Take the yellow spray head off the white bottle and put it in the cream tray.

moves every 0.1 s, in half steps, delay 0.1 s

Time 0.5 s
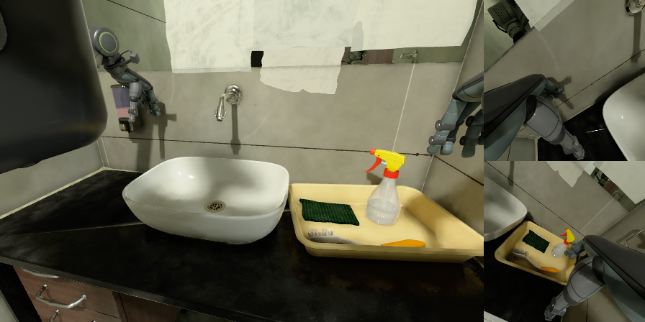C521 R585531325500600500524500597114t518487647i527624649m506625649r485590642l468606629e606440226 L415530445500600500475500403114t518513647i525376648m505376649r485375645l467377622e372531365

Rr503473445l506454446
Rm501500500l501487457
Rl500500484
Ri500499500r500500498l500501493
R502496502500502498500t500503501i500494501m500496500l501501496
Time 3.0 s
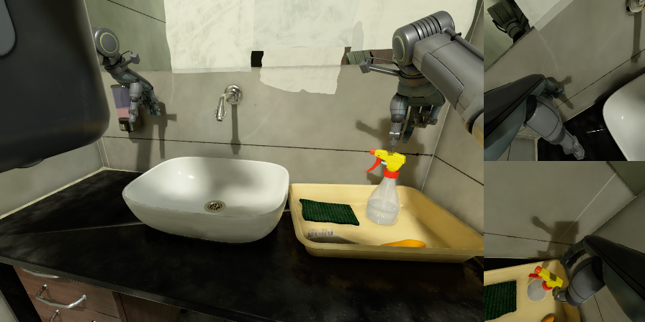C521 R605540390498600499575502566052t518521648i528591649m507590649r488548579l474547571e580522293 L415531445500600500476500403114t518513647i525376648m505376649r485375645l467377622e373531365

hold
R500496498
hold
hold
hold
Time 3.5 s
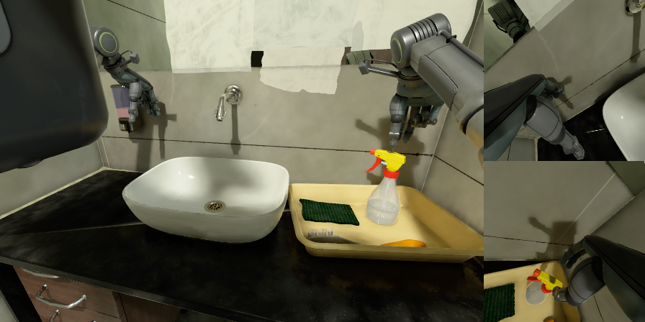C521 R606540390500600500576500565052t518521648i528591649m507590649r488548579l474547571e579522294 L415531445500600500476500403114t518513647i525376648m505376649r485375645l467377622e373531365

R496494497
hold
hold
hold
R498512498
R499530496
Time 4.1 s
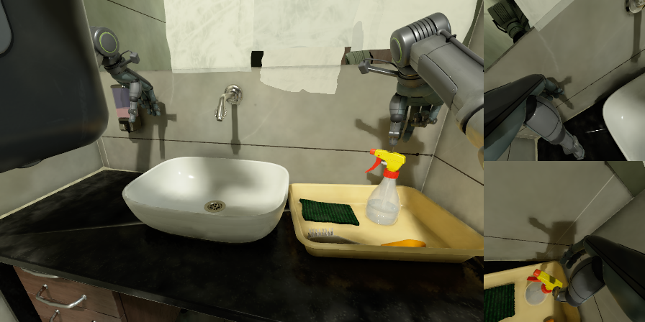C521 R605540390500600500576500565052t518521648i528591649m507590649r488548579l474547571e579522294 L415531445500600500475500403114t518513647i525376648m505376649r485375645l467377622e373531365

R499546494
R497554493
R497554493
R495548495
R494532497
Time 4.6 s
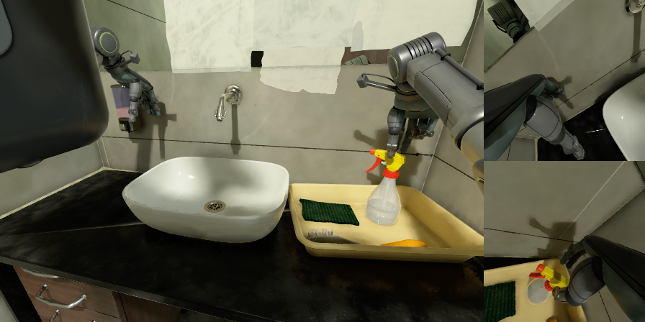C521 R606549390500600500576500565052t518521648i528591649m507590649r488548579l474547571e576526292 L415531445500600500475500403114t518513647i525376648m505376649r485375645l467377622e373531365

hold
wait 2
R498496498
hold
Rt500504500i500496500m500496500
Rt500505500i500495500m500495500
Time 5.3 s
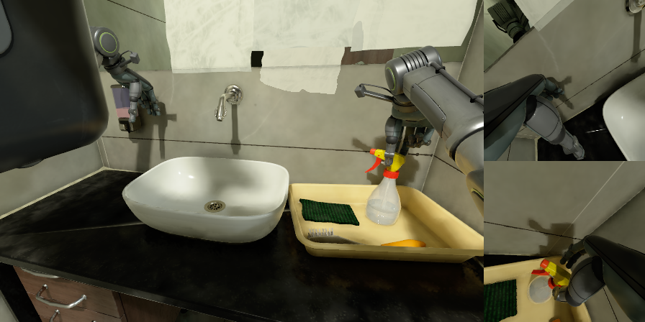C521 R605554389500600500576500565052t518521648i528591649m507590649r488548579l474547571e575529291 L415531445500600500475500403114t518513647i525376648m505376649r485375645l467377622e373531365

Rt500505500i500495500m500495500
Rt500504500i500495500m500495500
Rt500504500i500495500m500495500
Ri500495500m500495500
Rt500504500i500495500m500495500
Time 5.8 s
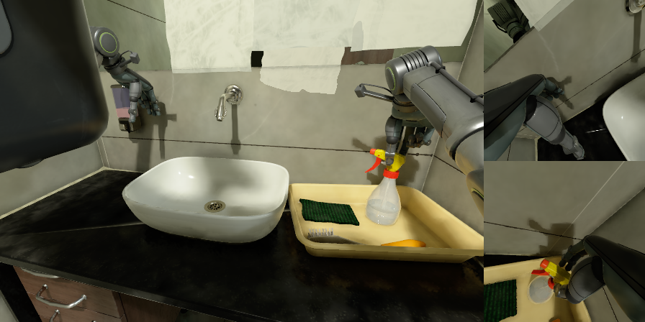C521 R605554389500600500576500565036t518528648i528582649m507582649r488548579l474547571e575529291 L415531445500600500475500403114t518513647i525376648m505376649r485375645l467377622e373531365

Rt500504500i500495500m500495500
Rt500504500i500495500m500495500
Rt500504500i500495500m500495500
Rt500504500i500495500m500495500
Rt499504500i500495500m500495500
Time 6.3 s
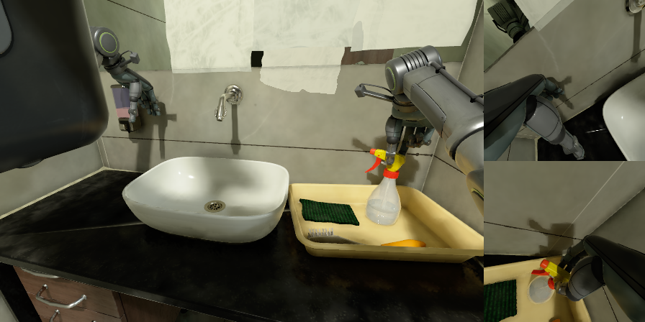C521 R605553390500600500576500565023t518533648i528574649m507574649r488548579l474547571e575529291 L415531445500600500475500403114t518513647i525376648m505376649r485375645l467377622e373531365

Rt499504500i500495500m500495500
Rt500505500i500495500m500495500
Rt500499500i500494500m500495500
Rt500499500i500494500m500500499
Rt501511497i499496498m500496497r500500499l501500499
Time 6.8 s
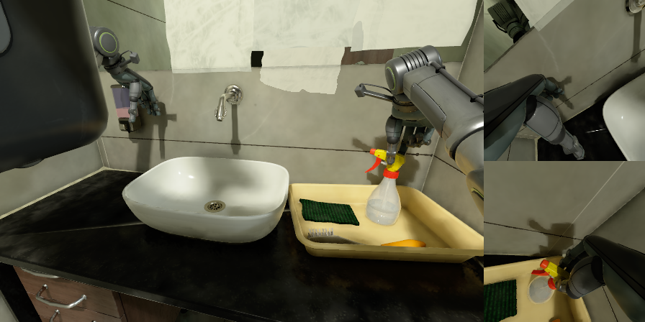C521 R605553390500600500576500565015t518535648i528567650m507568650r488548579l474547571e575529291 L415531445500600500475500403114t518513647i525376648m505376649r485375645l467377622e373531365

Rt503529490i498491495m499490494r500500497l501500497
Rt505542482i496484492m499482491r500500496
Rt505543480i496480491m498480490l501500497
Rt505541481r500500497l501501497
Rr500500497l501501497
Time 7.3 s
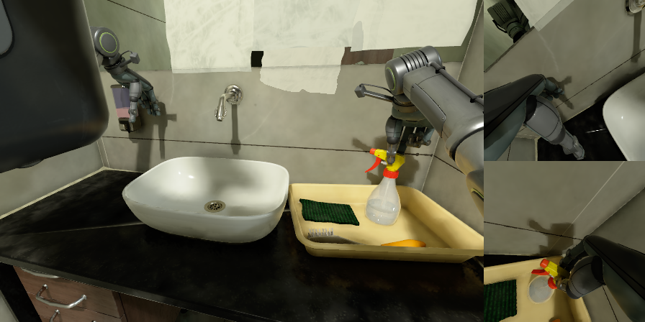C521 R605554389500600500576500565010t519539648i529567649m510567648r488548575l475547568e575529291 L415531445500600500475500403114t518513647i525376648m505376649r485375645l467377622e373531365

Rm496479489r500500497l500500497
Rr500501497l500500497
Rr500501497
R496496497m503481490r500501497l500501497
hold
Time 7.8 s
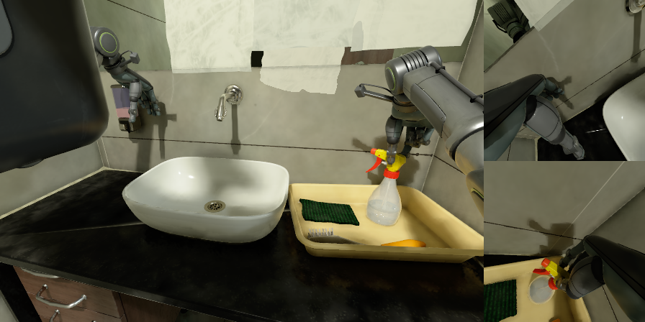C521 R605554389500600500576500565010t518538648i529567649m502565648r489549570l475547563e575529291 L415531445500600500475500403114t518513647i525376648m505376649r485375645l467377622e373531365

Rt504542480r499501497l500501498
hold
hold
R488466498500488500500r500502499l500501499 L513502480495504491500
R478434501500476500500 L530508460489506480500
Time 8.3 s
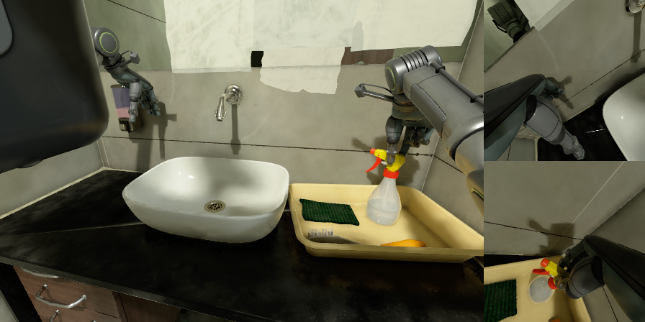C521 R605553389500600500576500565010t519539648i529567649m505566648r488550567l474549561e575529291 L415531445500600500475500403114t518513647i525376648m505376649r485375645l467377622e373531365

R461396502500460498500 L548514441483510469500
R443378503500448500500 L555518430479512464500
R418382506500440500500 L562520425478512460500
R395398512500436500500 L567522421476514460500
R382416516500436502500t503541481i495479491 L569524420476514458500
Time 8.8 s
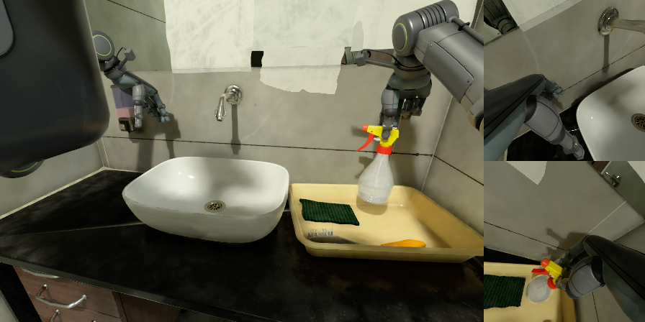C521 R595534390501600500551500586010t519539648i529567649m506567649r488551567l474550560e581521292 L427534432521597487468494406114t518513647i525376648m505375649r485375645l467377622e371535361

R378426520500436502500 L569522420476514458500
R376428517500436502500 L569524418476512458500
R372428515500436502500 L569526418476514458500
R369432512500434502500 L571528422476514458500
R363440511500434502500 L572530426474514458500
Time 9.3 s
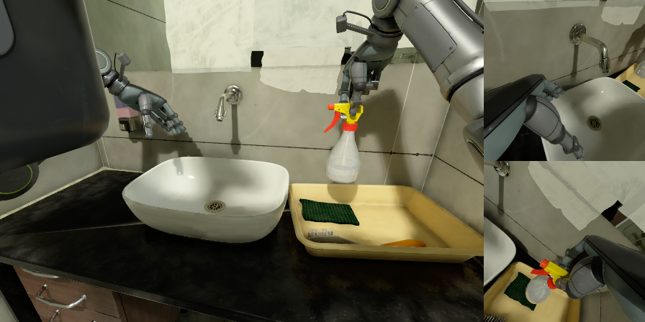C521 R570519394501600500508500600010t519538648i531566649m506567649r488551567l474550560e579518301 L443539414545583468456490411114t518513647i525376648m505375649r485375645l467377622e373543351

R357458508500434502500 L574532439474512458500
R353476506500436502500 L576532451474512458500
R352486502500436502500 L578534467476512458500
R353490498500438500500 L582534480476512458500
R355498498500448500500t503542480i493479490m500480488 L586534495476512458500
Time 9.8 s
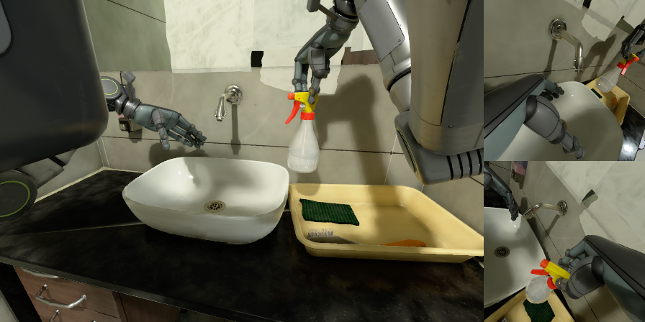C521 R541513396501600500462500593010t519538648i531566649m506567649r488551567l474550560e567519315 L461545403562560450444489418114t518513647i525376648m505375649r485375645l467377622e379550340

R362506501500462502500 L590534508478512460500
R378516506500482502500 L590534520478512460500
R396522506500500502500m497480489 L589534526479510462500
R418524508500512500500 L583532527481508467500
R436524508500518500500 L575528524484506471500
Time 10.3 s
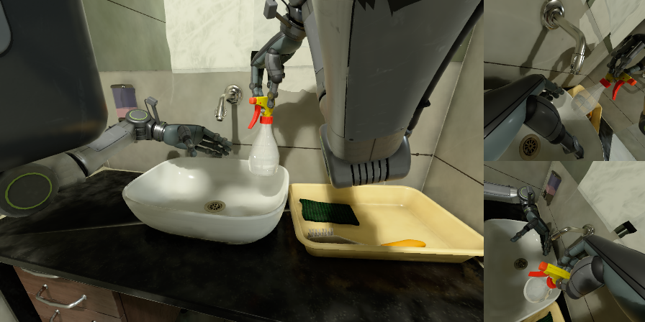C521 R517516397500600500445500584010t518538648i533564648m509568649r488551567l474550560e545526326 L478550404569534436434493425114t518513647i525376648m505375649r485375645l467377622e390547342

R448522508500520500500 L570528521486506476500
R461518506500518500500 L566526516487506478500
L570526503487506480500
R488502500t506542480i491480490m497479488 L573524489489504482500
L569518470494502489500
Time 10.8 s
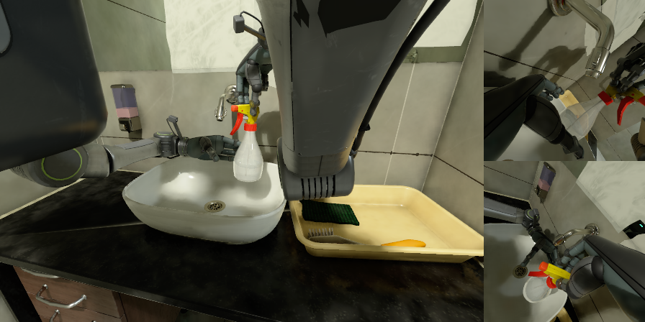C521 R506521399500600500456500590010t517538648i533564648m509568649r488551567l474550560e528533327 L495556408569510428428499430114t518513647i525376648m505375649r485375645l467377622e401538353

L561508459497500493500
Rt507542480i489481490m494480489 L538502465
hold
L501498492
hold
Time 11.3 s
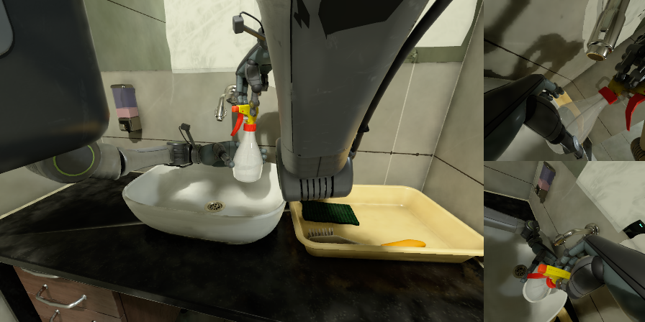C521 R506521399500600500456500590010t517538648i534563648m512569649r488551567l474550560e527533327 L505558403569506428428500431114t518513647i525376648m505375649r485375645l467377622e409535352

Rt508543480i489480490m494479489
hold
Rt509542480i491480490
Rt510542480i498481491
R498496498i496480490 L497494493
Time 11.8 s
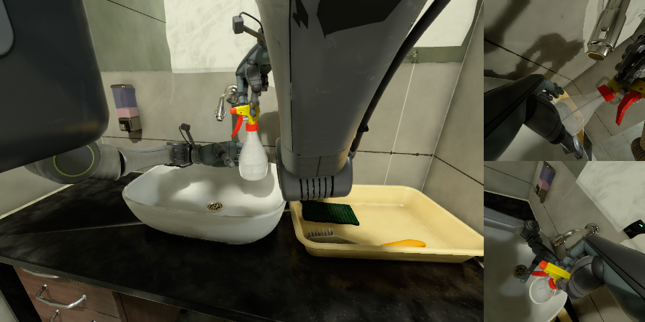C521 R506521399500600500456500590010t518538648i531565649m512567648r488551567l474550560e527533327 L505558403569506428428500431114t518513647i525376648m505375649r485375645l467377622e409535352

Ri491479489 L495492493
hold
Ri496479490
hold
hold
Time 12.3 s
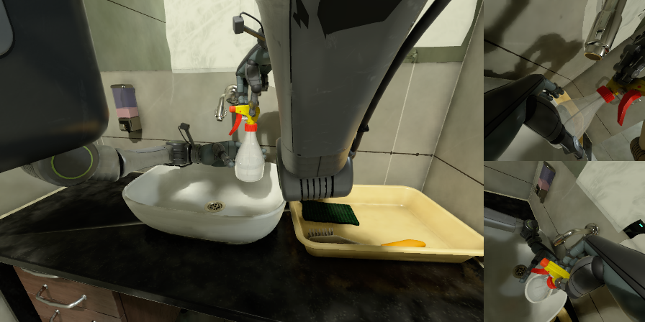C521 R506521399500600500456500590010t520538648i530566649m511567649r488551567l474550560e527533327 L504557402569506428428500431114t518513647i525376648m505375649r485375645l467377622e409536351

Ri493478489
hold
R499496496
Rt508543479m494480488
hold
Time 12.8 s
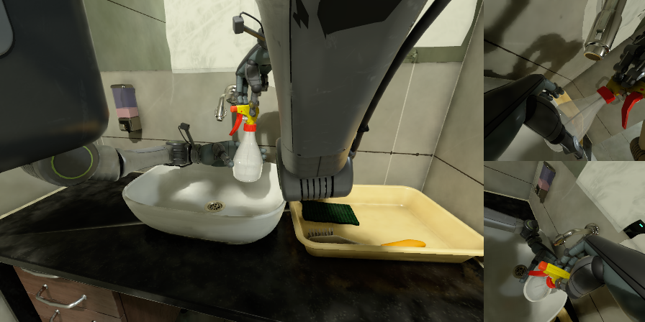C521 R506521399500600500456500590010t519538648i534564648m512567649r488551567l474550560e527533327 L504557402569506428428500431114t518513647i525376648m505375649r485375645l467377622e409536351

hold
hold
Rt510544479i489479490m498479488
hold
hold
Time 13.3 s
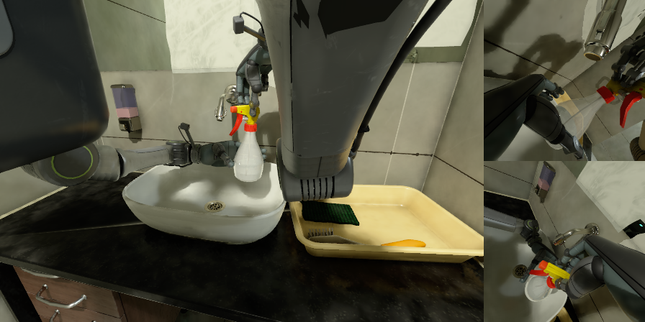C521 R507521399500600500456500590010t520538648i532565648m507566648r488551567l474550560e527533327 L504557402569506428428500431114t518513647i525376648m505375649r485375645l467377622e409536351

hold
Ri493477489m499482490
hold
Rt506544479i495478490
Ri500478490m501486491
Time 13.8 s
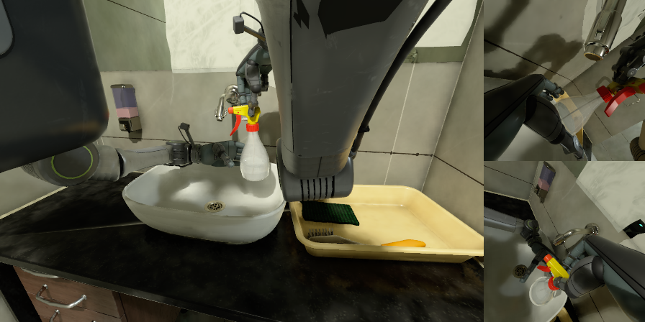C521 R507521399500600500456500590008t525539648i523569649m505561647r488551567l474550560e527533327 L504557402569506428428500431114t518513647i525376648m505375649r485375645l467377622e409536351

Rt501542480
Rt500542480i499475489
Rt499541480m503486491
hold
Rt496539481i505476490m502488493
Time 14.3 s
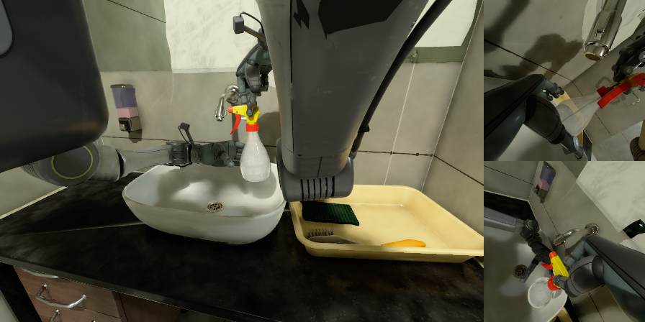C521 R507521399500600500456500590006t528541647i519570649m506560646r488551567l474550560e527533327 L504557402569506428428500431114t518513647i525376648m505375649r485375645l467377622e409536351

Rt492539481m500490494
Rt491539481i502476490m499490494
Rt490540480i500476489m497489494
hold
Rt490539481i501475489m498488493
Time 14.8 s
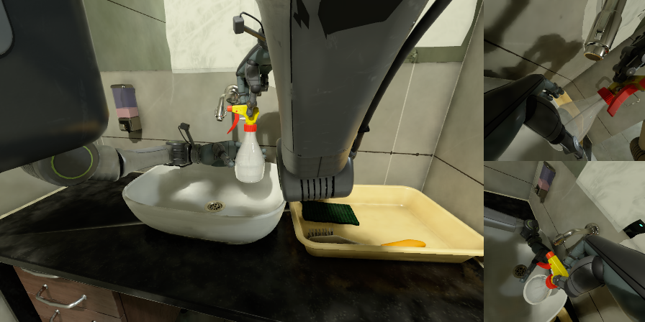C521 R507521399500600500456500590008t526541648i524570650m507564648r488551567l474550560e527533327 L504557402569506428428500431114t518513647i525376648m505375649r485375645l467377622e409536351

Rm499483490
hold
Ri492483492m499477487
Rt504542480i491487493
Rt506543480
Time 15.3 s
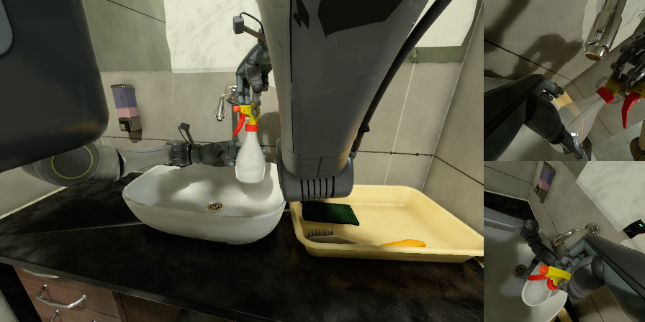C521 R507521399500600500456500590010t513538648i531562648m508569649r488551567l474550560e527533327 L504557402569506428428500431114t518513647i525376648m505375649r485375645l467377622e409536351

Rm497478488
hold
Rt509542480i498485493m496480489
Rm495481490
hold
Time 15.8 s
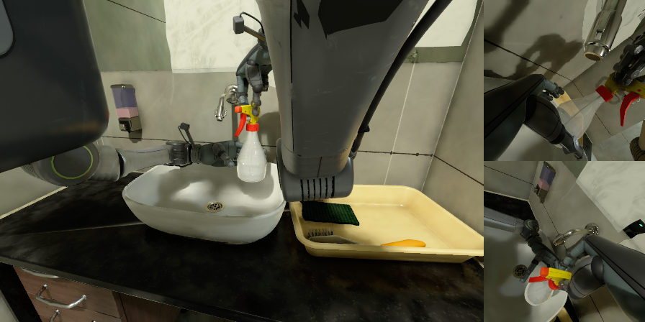C521 R507521399500600500456500590009t511539647i527563647m512568648r488551567l474550560e527533327 L505557402569506428428500431114t518513647i525376648m505375649r485375645l467377622e409536351

Rt511542481i497486494m494479490
hold
Rt512542481m494478489
hold
Rt512541481i497483493m497476487
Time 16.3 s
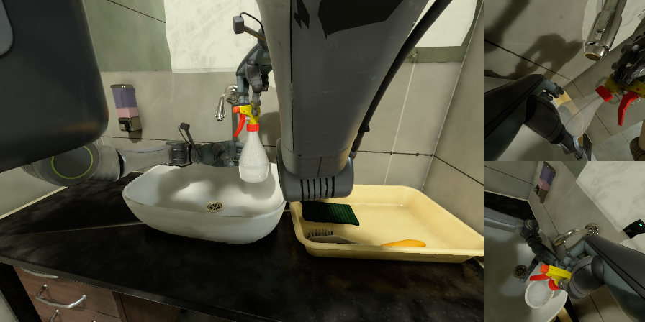C521 R507521399500600500456500590010t513539647i527566649m505568649r488551567l474550560e527533327 L504557402569506428428500431114t518513647i525376648m505375649r485375645l467377622e409536351

Rt510542480i497480491m503478487
hold
Ri495479490m501481488
hold
hold
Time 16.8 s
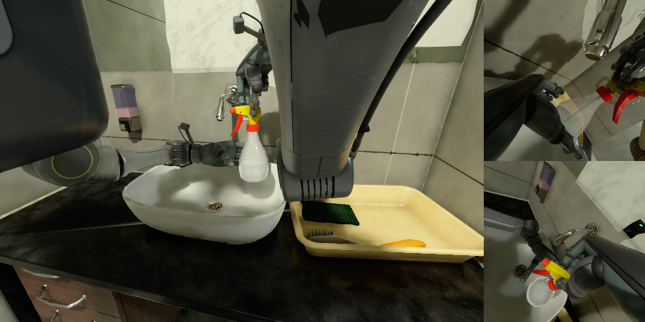C521 R507521399500600500456500590010t518538648i527567649m505565648r488551567l474550560e527533327 L504557402569506428428500431114t518513647i525376648m505375649r485375645l467377622e409536351

hold
Rt505542480
hold
hold
hold
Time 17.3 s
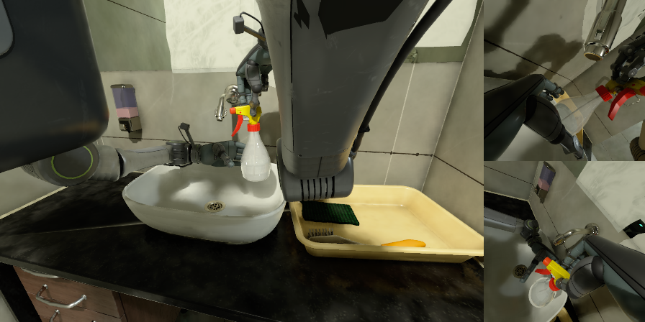C521 R507521399500600500456500590010t518538648i525568649m503565647r488551567l474550560e527533327 L504557402569506428428500431114t518513647i525376648m505375649r485375645l467377622e409536351

hold
hold
Rt504542480m503482490
hold
hold
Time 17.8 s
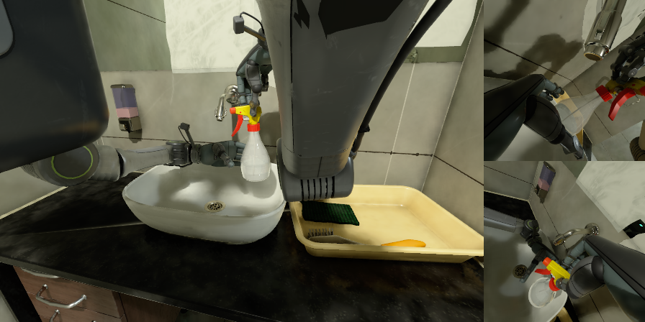C521 R507521399500600500456500590010t517538648i525568649m504565648r488551567l474550560e527533327 L504557402569506428428500431114t518513647i525376648m505375649r485375645l467377622e409536351

hold
hold
hold
Rt503542480
hold
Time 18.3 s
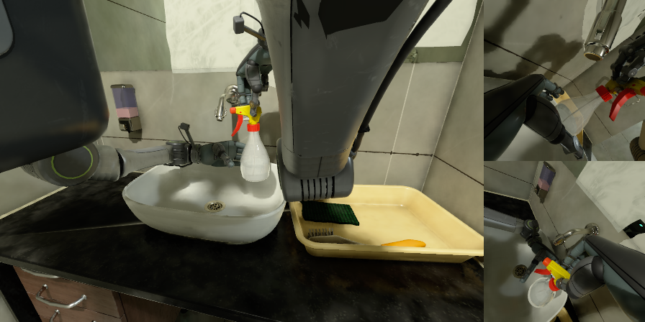C521 R507521399500600500456500590010t517538648i525568649m504565648r488551567l474550560e527533327 L504557402569506428428500431114t518513647i525376648m505375649r485375645l467377622e409536351

hold
hold
L513498480t500497501i500503501m500503500r500504500l500502501
L530500464t500495501i500505501m500505500r500505500l500503502
L542502452m500505500r500505500
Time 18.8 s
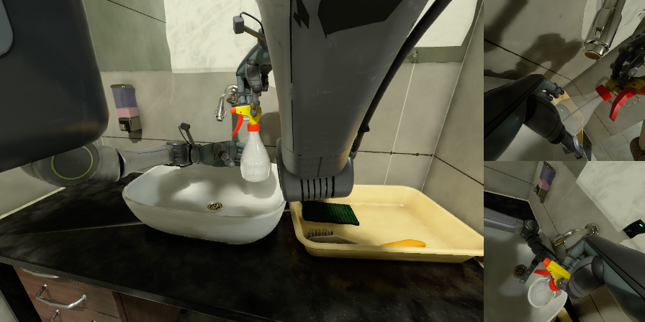C521 R506521399500600500456500590010t516539648i525568649m504565648r488551567l474550560e527533327 L506557401569506428428500431114t518512647i525377649m505377649r485377645l467378623e409536351

R498496498 L542502452t500495500i500504500m500505500r500505500
L528500464t500495500i500504500m500505500r500505500l500503502
Rt502542480 L513498480t500495500i500504500m500505500r500505500l500504502
Lt500495500i500504500m500505500r500505500
Lt500495500i500503500m500505500r500505500
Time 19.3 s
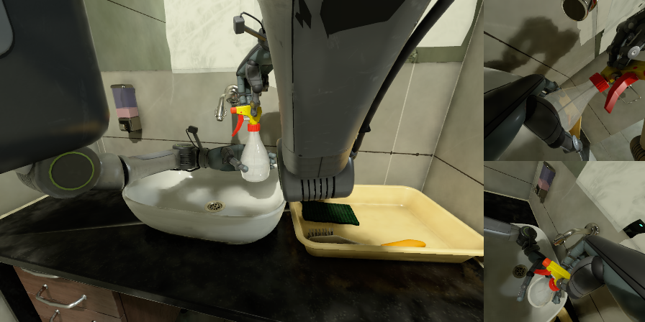C521 R507521399500600500456500590010t516539648i525567649m504566648r488551567l474550560e527533327 L512558394569506428428500431099t518503648i525386650m505385649r485385645l467384626e413539344

Lt500495500i500503500m500505500r500505500l500503502
L499496496t500495500i500503500m500505500r500505500l500504502
Lt500495500i500503500m500505500r500505500l500504502
Lt500495500i500503500m500505500r500505500l500505502
Lt500495500i500503500m500505500r500505500
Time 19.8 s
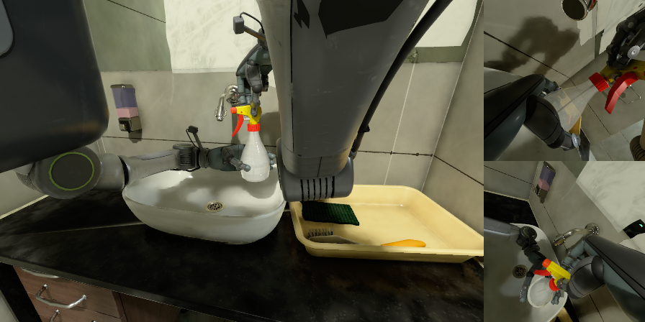C521 R507521399500600500456500590010t515539648i525567649m504566648r488551567l474550560e527533327 L512558394569506428428500431085t518495648i525391650m505393649r485393645l467389628e414539344

Lt500495500i500503500m500505500r500505500l500505501
Lt500496500i500503500m500505500r500505500l500505501
Lt500496500i500503500m500505500r500505500l500505500
Lt500501500i500503500m500505500r500500501l500505500
Li500503500m499500500r500499500
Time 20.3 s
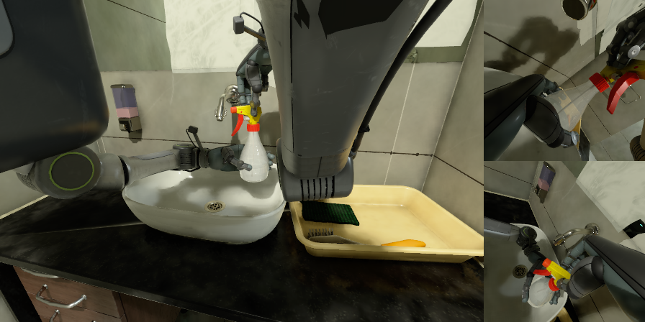C521 R507521399500600500456500590010t515539648i525567649m504566648r488551567l474550560e527533327 L512558394569506428428500431075t518490648i525395650m505400649r485399645l467397630e414539344

Li500503500m500499500l500504500
Li500503500l501500500
Li500504500
hold
Li500504500
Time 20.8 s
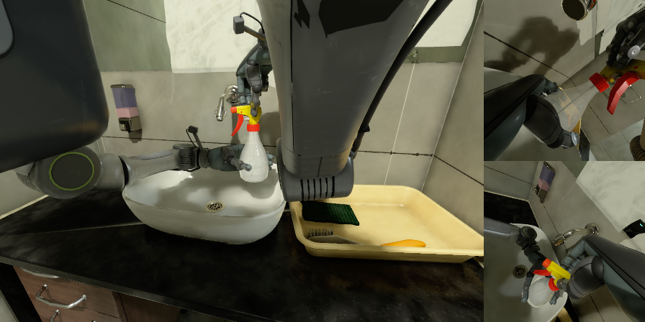C521 R507521399500600500456500590010t515539648i525567649m504566648r488551567l474550560e527533327 L512558394569506428428500431074t518492648i525400650m505400649r485398645l467400630e414539344

R499496496502496500500 L498498498502500502500i500504500
R504500488506486503500 L498500498505502505500i500499500
R511504483509474505500 L498504498509504507500t500487500i500504500m500503500r500502500
R516508476513462506500 L501506496513506508500t501469497i500513499m500508499r500504500l500501500
R518510472517454509500 L501508496517508511500t503455491i500523497m500512498r500506500l500502500
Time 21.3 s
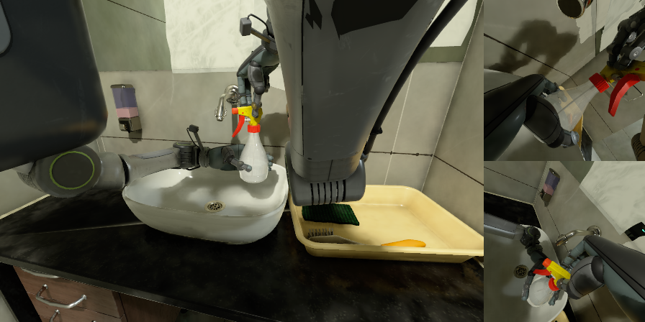C521 R507522398498600503448496585010t515539648i525568649m504566648r488551567l474550560e531534325 L512559394568510428427500432069t518489648i525402650m505400649r485398645l468399630e414539344

R521512467521446509500t501541481 L503508496518510513500i499523496m500513497r500506500l500504501
R524516465525440508500 L500510498518510515500t503457490i499525496m500516497r500507500l500505501
R526520463527436506500 L500512498520510517500t503458490i499525496
R526524462530434505500t495542480i499475489m502485491 L498514498519512519500
R526526462532432503500 L498514498519512521500i499524496r501507499
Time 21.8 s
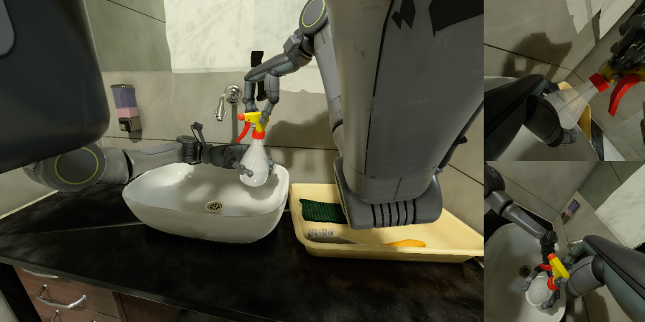C521 R512525392489598517420481557009t523539648i524571650m504561647r488551567l474550560e547536314 L513563394563527427424503436064t518485648i525404649m505402649r485400645l467399630e415537346

R528526462534430501500t491541480i502472488m502488492 L498512498519514521500
R528526464537430498500t489539480i505471488m502487492 L498512500521514521500
R528528464539430496500t486538480m501489493 L500512500521514523500
R526530465540432492500t483539480i505472489m500492496 L500512502519512523500
R525530469538434490500t481540479i501473489m500499499 L498512500517512523500m500510498r500506500l501506501
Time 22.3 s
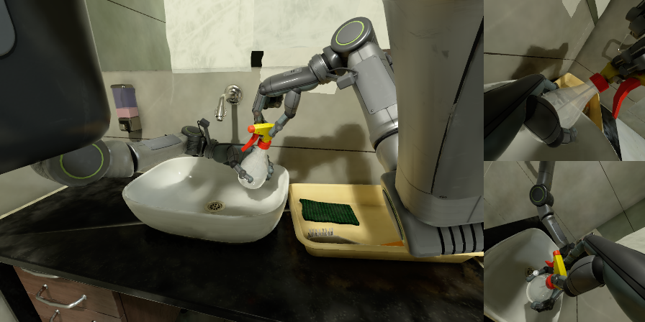C521 R518531386476591534404472508006t532541647i524573650m506555643r488551567l474550560e558536303 L513568394552546429419502442058t518483647i525407648m505406648r485403644l467399630e417535347

R522528473535438485500m501503502 L496508501513512520500
R517522480529440480500t480542479i495475490 L496504499509510518500t503467492m500504499r500505500l503507501
R510512489524446477500i496472488m500497499 L496500501
R502502498518452476500t489539480i496475489m499487494 Lt501467492i499521497r500505500l506507501
R500498502514458478500i496478490m498483492
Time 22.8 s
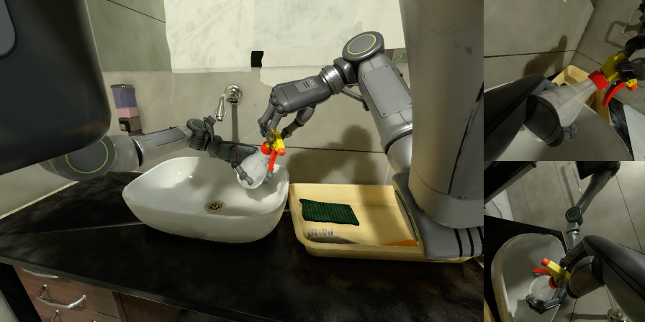C521 R522536382468584544407483466010t518540648i528569649m508568648r488551567l474550560e561535301 L513570394544557431416498445050t520478646i525409648m505410648r485408644l464400630e419533349

R498496502511466479500t496539481i495481492m498481492
Rt499540481i495485493m498480491 Lt500467492r500505499l507507501
hold
Rt501540482i496484493m499479491 Lt499467492i499520497l508506500
hold
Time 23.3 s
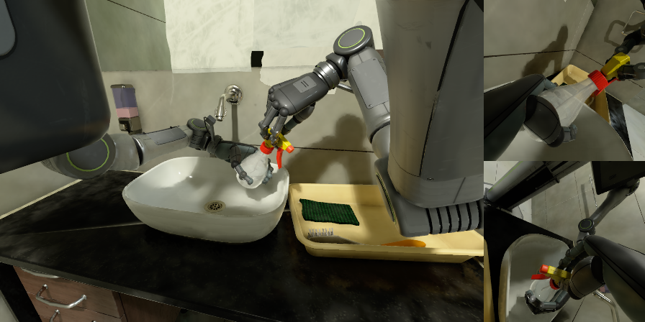C521 R522536382468584543416496446010t511539647i529565648m507569649r488551567l474550560e558533307 L513570394543557430416497446050t520478646i525409648m505411648r485408645l465399630e420532349

Rt502540482m498480491
R496498499t502536485i497486494m496483493 Lt498466493l508507501
Rt502517495i499494498m499492497
R496496499t503500500i500501500m503499500
R502478490t502500500i500502500m502500500
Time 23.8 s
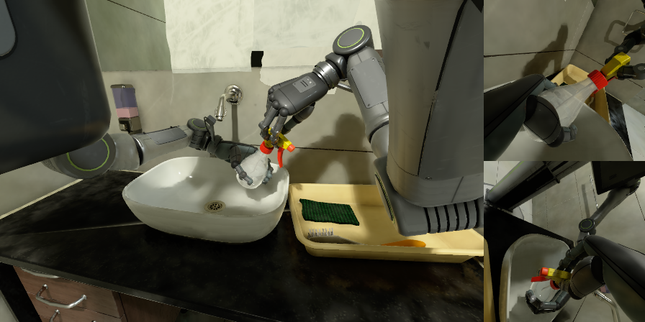C521 R522536383469585543416496446010t510538647i528564648m508570649r488551567l474550560e558533308 L513570394543557430416496446051t520479646i525410647m505411648r485409645l467399630e420532350

R512456477t501500500m501500500 Li499518498r501505499l506507501
R514446472492522511500t500501499i500501500m501500499
R514452474480552527500t500499499i500502500m501501499
R507470483469584542500t501496500i500507500m500505499r500499502l500499502 Lt497466492l506507501
R503482494464602553500t504493501i500511501m499508500l501497503
